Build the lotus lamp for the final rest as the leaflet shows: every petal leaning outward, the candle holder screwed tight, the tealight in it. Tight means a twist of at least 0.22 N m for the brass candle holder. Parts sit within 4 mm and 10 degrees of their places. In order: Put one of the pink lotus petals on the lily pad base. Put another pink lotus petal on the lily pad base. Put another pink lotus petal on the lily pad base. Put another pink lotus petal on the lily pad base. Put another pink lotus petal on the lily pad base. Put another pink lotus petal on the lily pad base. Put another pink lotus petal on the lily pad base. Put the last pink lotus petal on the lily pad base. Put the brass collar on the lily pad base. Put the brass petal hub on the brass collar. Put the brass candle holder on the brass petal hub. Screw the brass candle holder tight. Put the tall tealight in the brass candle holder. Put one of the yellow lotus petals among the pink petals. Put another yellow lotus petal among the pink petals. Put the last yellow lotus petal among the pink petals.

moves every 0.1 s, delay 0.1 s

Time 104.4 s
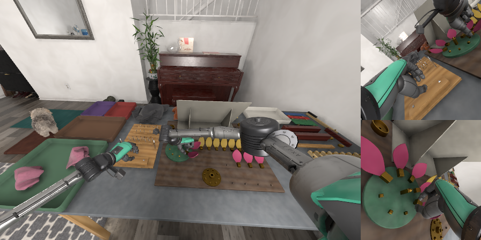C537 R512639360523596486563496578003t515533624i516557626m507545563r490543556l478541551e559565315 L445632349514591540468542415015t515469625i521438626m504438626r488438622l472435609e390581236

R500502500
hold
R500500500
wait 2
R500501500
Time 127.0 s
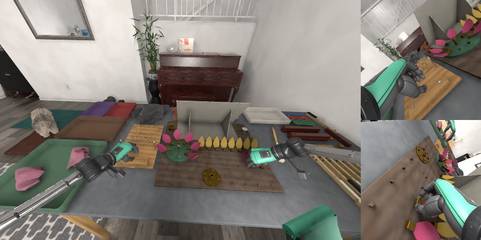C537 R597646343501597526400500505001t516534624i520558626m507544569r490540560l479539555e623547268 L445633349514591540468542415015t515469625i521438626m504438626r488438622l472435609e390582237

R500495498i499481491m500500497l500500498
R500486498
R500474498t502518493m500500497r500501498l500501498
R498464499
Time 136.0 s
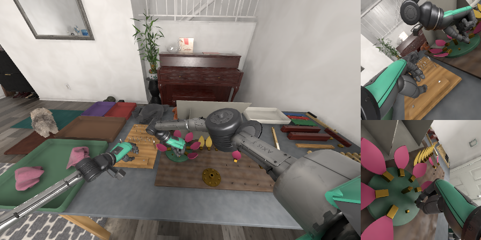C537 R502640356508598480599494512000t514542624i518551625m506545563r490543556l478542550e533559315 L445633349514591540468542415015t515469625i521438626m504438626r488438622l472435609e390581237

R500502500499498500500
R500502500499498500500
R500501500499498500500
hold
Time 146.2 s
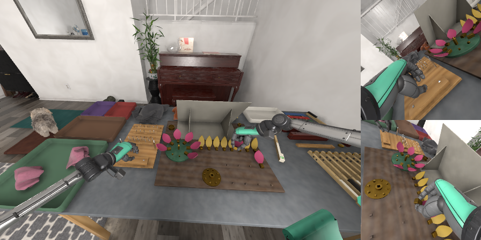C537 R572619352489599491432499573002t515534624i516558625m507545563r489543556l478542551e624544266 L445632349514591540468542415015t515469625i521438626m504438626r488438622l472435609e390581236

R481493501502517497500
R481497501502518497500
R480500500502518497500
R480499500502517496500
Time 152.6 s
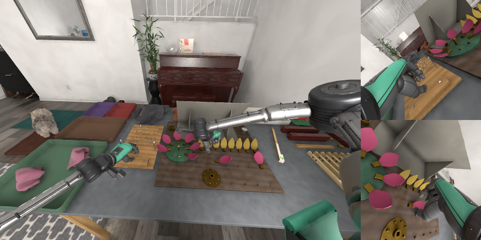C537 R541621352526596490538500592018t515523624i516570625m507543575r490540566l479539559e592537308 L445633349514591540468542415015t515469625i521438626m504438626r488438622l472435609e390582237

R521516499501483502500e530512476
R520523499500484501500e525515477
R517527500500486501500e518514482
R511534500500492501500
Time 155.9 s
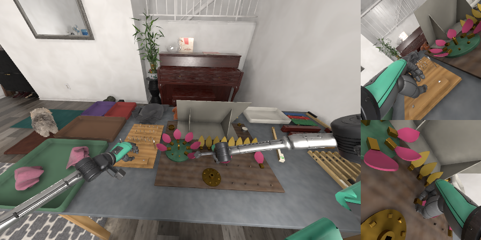C537 R554645351525597498507501600002t515534624i516559625m507544567r490540559l479540554e605550298 L445632349514591540468542415015t515469625i521438626m504438626r488438622l472435609e390581236

R500488499
R501490500m500501498r500501499l500501499
R500495500
hold
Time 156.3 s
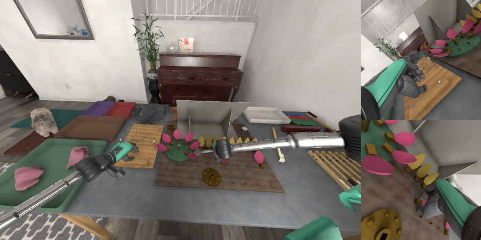C537 R554640351525597498507500600003t515534624i516559625m507545563r490542557l479541552e607548296 L445632349514591540468542415015t515469625i521438626m504438626r488438622l472435609e390581237

Rt501509498i501491497r499501499
Rt501508498
R500495500
R500488500i501492497
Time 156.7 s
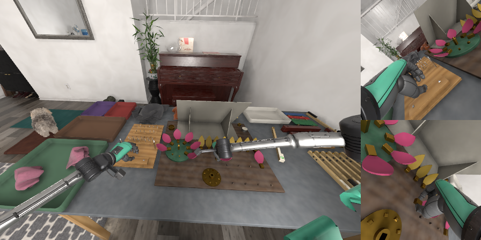C537 R554640351525597498507500600003t515534624i516559625m507545563r490542556l478541551e607548296 L445632349514591540468542415015t515469625i521438626m504438626r488438622l472435609e390581236

R500479500t501508498r500501500
R499470500t501507498i501493498
R496470500500502500500t501508498
R491478500500507500500e494492507
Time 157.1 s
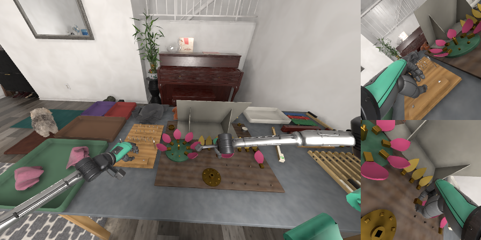C537 R554630351525597498508500600003t515533624i516559625m507545563r490543556l478541551e609546293 L445632349514591540468542415015t515469625i521438626m504438626r488438622l472435609e390581236

R487484500500511500500t501509497i501491497
R485486501500513499500t501509497i502490496
R484490501500513499500t501508498i502491497
R483494501500513500500t501509497i502490497
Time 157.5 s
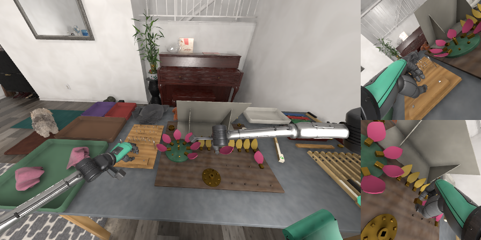C537 R548624351525597494524500597003t515534624i516559625m507545563r490543556l478541551e603544300 L445633349514591540468542415015t515469625i521438626m504438626r488438622l472435609e390582237

R484498500500513500500t501510497
R483499501500513499500
R483500502500513499500
R484500503500512500500t501509498
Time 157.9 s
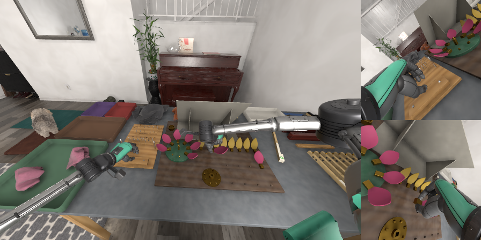C537 R541623352523597490542500591003t515534624i516559625m507545563r490543556l478541551e593546308 L445633349514591540468542415015t515469625i521438626m504438626r488438622l472435609e390582237

R485500502500512500500t501510497
R484499502500513500500t501509498i501491497
R484499502500513500500e476501511
R484499502500513500500t501508498i500492498
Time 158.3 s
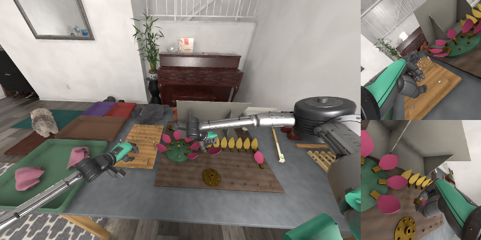C537 R534623353521597485559500581003t515534624i516559625m507545563r490543556l478541551e583547313 L445633349514591540468542415015t515469625i521438626m504438626r488438622l472435609e390581237

R485498502500513500500
R485499501500512499500i501492497
R484499501500512500500t501507498i501492497
R483500501500513500500t501505498i501494498m500500501
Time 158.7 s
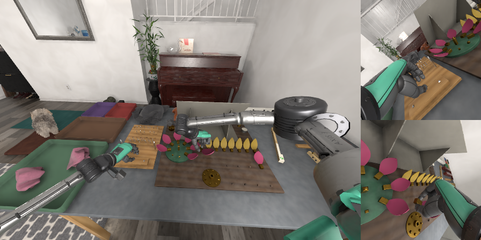C537 R528623353519597482572499570003t515534624i516559625m507545563r490543556l478541551e576549315 L445634349514591540468542415015t515469625i521438626m504438626r488438622l472435609e390582237

R483500501500513500500t501506498r500500501e476502506
R483500500500513500500t501507498i501493498l500500501e475497506
R483499501500513500500t501510497i501490497e474494505
R484498502500512500500t501509497i501491497r500500499l500500499e474493504
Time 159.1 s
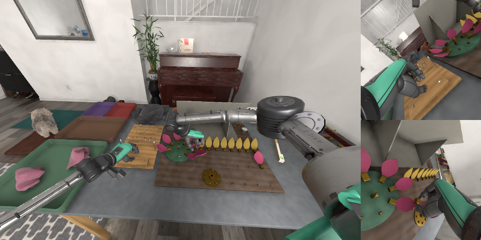C537 R519623353514597478585499552003t515533624i516559625m507545564r490543557l478541552e563549318 L445633349514591540468542415015t515469625i521438626m504438626r488438622l472435609e390582237

R484499502500512500500t501511497i502489496m500500499l500500499e475494503
R485500501500513500500t501513496i502487495e475496502
R485501501500513500500t502515495i503485494e476499501
R485502501500513500500t502517494i503484494e476501499
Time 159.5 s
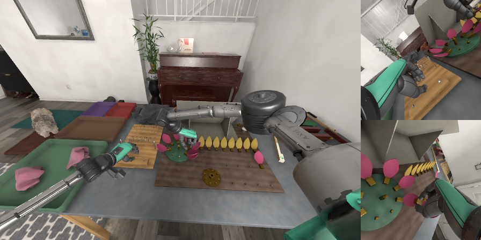C537 R513623354511596476593499537003t515534624i516558625m507545563r490543556l478541551e555547319 L445633349514591540468542415015t515469625i521438626m504438626r488438622l472435609e390582237

R485505500500513500500t502520493i503482493e475503498
R485505501500512500500i503481492e475503497
R486509501500512500500e476509497
R487512502500511500500t502518493i503482492
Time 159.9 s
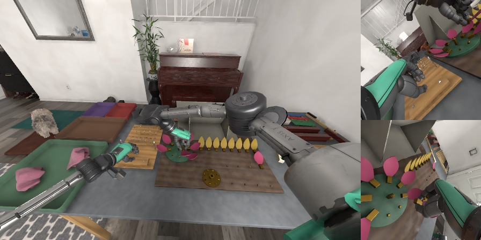C537 R506625355506596474598499518002t515534624i516558625m507545563r490543556l478541551e544549319 L445634349514591540468542415015t515469625i521438626m504438626r488438622l472435609e390582237

R490518501500508500500
R493524499t502517494i502483493
R497524498
R499517499t502519493i503481492
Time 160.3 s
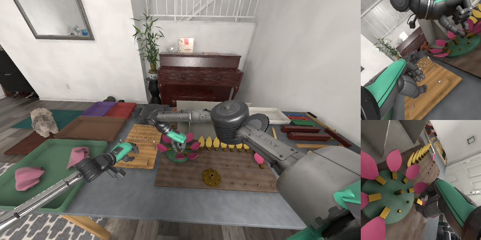C537 R501634355503596473600499506002t515534624i516558625m507545563r490543556l478541551e534556315 L445633349514591540468542415015t515469625i521438626m504438626r488438622l472435609e390582237

R501509500t502516494i502484494
R501504500t502509497i502491497
Rt501507498i501493498
hold
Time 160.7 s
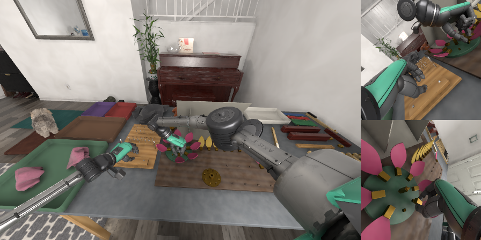C537 R502638355503596473600499507002t515534624i516559625m507545563r490543556l478541551e534558315 L445633349514591540468542415015t515469625i521438626m504438626r488438622l472435609e390582237

Rt501508498i501492498
R500500501499500500500
R501502501497500499500
R502503501495500498500
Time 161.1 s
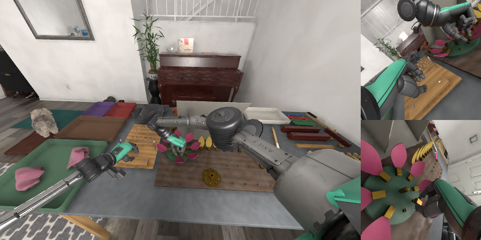C537 R502638355503596472600499507003t515534624i516559625m507545563r490543556l478541551e532559314 L445633349514591540468542415015t515469625i521438626m504438626r488438622l472435609e390582237

R502503501495500497500
R502503500496500498500t500507498i501493497
R501501500t500506499i501493498
Rm499500501
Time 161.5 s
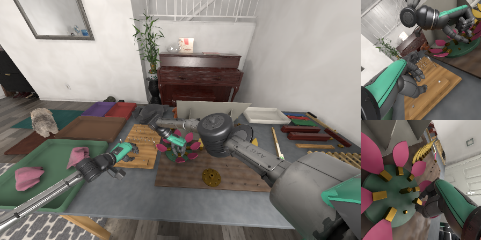C537 R503640355506594466600496507003t515534624i516559625m507545563r490543556l478541551e527562312 L445633349514591540468542415015t515469625i521438626m504438626r488438622l472435609e390582237

Rt501507498i501493498
hold
R500500500t501506498i501494498r500500501
R500501500m500500501l501500501
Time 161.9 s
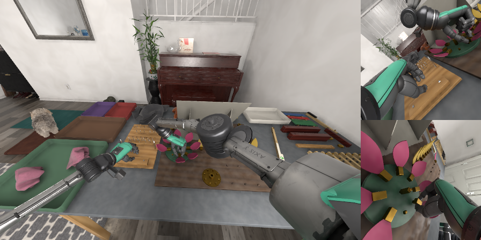C537 R503639355506594466600496507003t515533624i516559625m506545563r490543556l478541551e527562312 L445633349514591540468542415015t515469625i521438626m504438626r488438622l472435609e390582237

R500502500
R500502501i501493498
R500502501t500507498
R501503500
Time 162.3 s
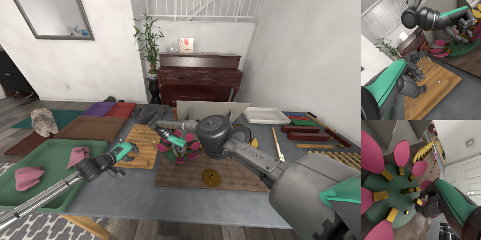C537 R503640355506594466600496507003t515533624i516559625m506544564r490543557l478541552e526562311 L445633349514591540468542415015t515469625i521438626m504438626r488438622l472435609e390582237

Rm500500499r500500499l500500499
hold
R500500500
hold
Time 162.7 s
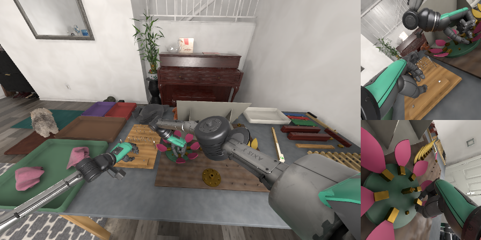C537 R503641355506594466600496507003t515533624i516559625m506544563r490543557l478541551e526563311 L445633349514591540468542415015t515469625i521438626m504438626r488438622l472435609e390582237

hold
R501500500
R501501500
R501502500
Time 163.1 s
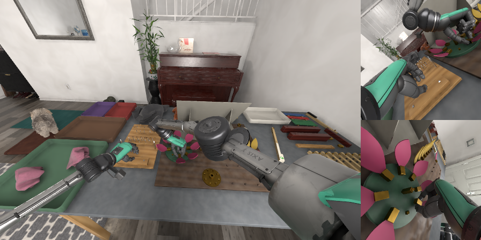C537 R503641355506594466600496507003t515533624i516559625m506544563r490543556l478541551e526563311 L445633349514591540468542415015t515469625i521438626m504438626r488438622l472435609e390582237

R500502500
R500503500
R500504500
R501504500t502508498i501493498
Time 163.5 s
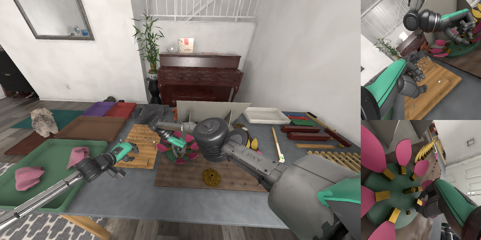C537 R503642356506594466600496507003t514533624i516559625m506544563r490543556l478541551e524564310 L445633349514591540468542415015t515469625i521438626m504438626r488438622l472435609e390582237

Rt503510497i501491497
R501502499t504512496i502489496
R500501499t504513496i502488496
R500501500t504516495i503486495m500501500
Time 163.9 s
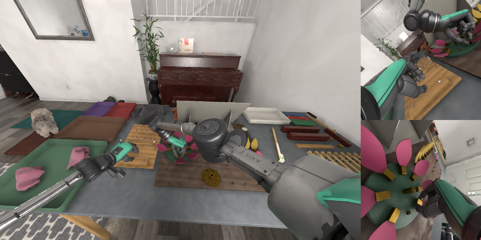C537 R503642356506594466600496507003t514533624i516558625m506544563r490543556l478541551e525564310 L445633349514591540468542415015t515469625i521438626m504438626r488438622l472435609e390582237

Rt504519494i503483493
hold
hold
Rt503513496i502487496
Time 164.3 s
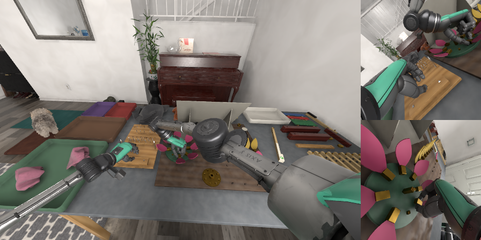C537 R503642356506594466600496507002t514534624i516558625m506545563r490543556l478541551e524564310 L445633349514591540468542415015t515469625i521438626m504438626r488438622l472435609e390582237

Rt501504499i501496499
Rt500499500i500501500
Rt500499500i500501500
Rt501498500i500502500
Rt501498500i500502500
Rt501494500i500507500m500499502r500499501l500499501
Rt501490500i499511500m500500502r500498504l501498503
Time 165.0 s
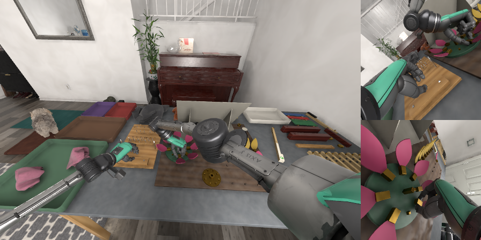C537 R503642356506594466600496507006t514532624i516561625m506545563r490543556l478541551e524564310 L445633349514591540468542415015t515469625i521438626m504438626r488438622l472435609e390582237

Rt502489501i499512500m500499504r500499504l501498505
Rt502489501i499508500m500499507r500499503
R499499499t502490501i499501500m500499508r500499505
R500490499t503491501i500497500r500499505l500500502e510497506
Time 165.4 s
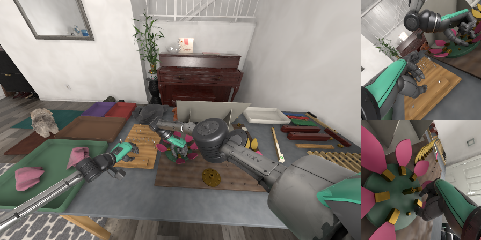C537 R503642356506594466600496507020t515523624i515573625m506544571r490540562l479539556e525564310 L445633349514591540468542415015t515469625i521438626m504438626r488438622l472435609e390582237

R502480499t502494501e520490511
R508469499500501500500t500503500m500500501l500500502e529480516
R515463499t499506500m500500501r500500501l500500502
R524464500500501500500e540473515
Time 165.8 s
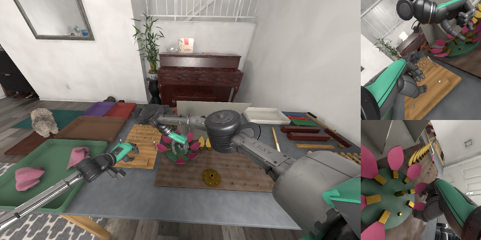C537 R505633355506594467600496506022t516519624i515570625m506543573r490540565l479539558e533560314 L445633349514591540468542415015t515469625i521438626m504438626r488438622l472435609e390582237

R532470498500501500500e542468512
R538477496500501500500e541464508
R542482495500502500500e541468503
R548488495500502500500e545478499
